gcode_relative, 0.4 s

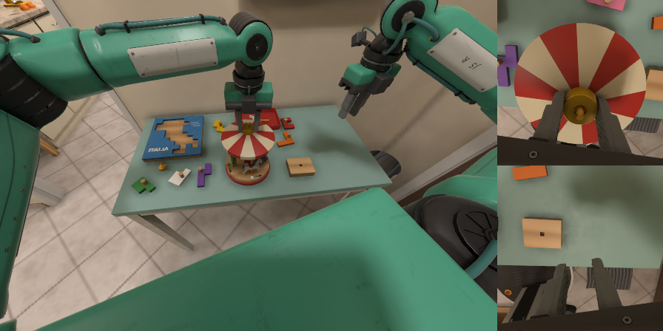R 385 -431 230, 0 0 -100, -5 -100 0, 27. L 468 -164 194, 0 1 -100, -34 -94 -1, 34. Camera 122 -29 512, 55 -22 -80, -37 -93 0

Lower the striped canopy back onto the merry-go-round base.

T1 G91 G1 X0.3 Y-0.2 Z-0.1
T2 G91 G1 X-3.9 Y0.4 Z1.2 A0.0 B0.0 C0.0 S24.5
